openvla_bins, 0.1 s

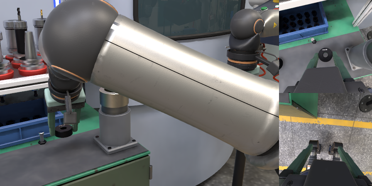R 228 69 741, -1 94 34, 84 -18 51, 80. L -188 88 768, -20 65 73, 92 -14 38, 44. Camera 408, 0 -94 -34

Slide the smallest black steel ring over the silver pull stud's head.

128 133 130 128 128 128 255 128 128 128 128 128 128 108
